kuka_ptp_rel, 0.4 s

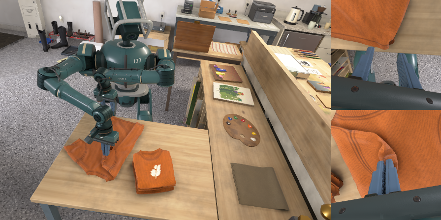R joints 99 20 -105 80 -83 77 82, 537 -72 47, 9 1 -100, -40 -92 -5, 3. L joints 106 -5 -95 104 109 -85 -97, 265 -85 88, -6 10 -99, -40 -91 -7, 40. Torso joints 263. Base. Camera 1180 35 802, -78 16 -61, 11 99 12

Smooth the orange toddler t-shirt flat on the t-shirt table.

R: PTP_REL {A1 -0.76, A2 9.38, A3 1.01, A4 9.09, A5 -2.31, A6 -6.62, A7 0.53}
R: GRIP(0.7)
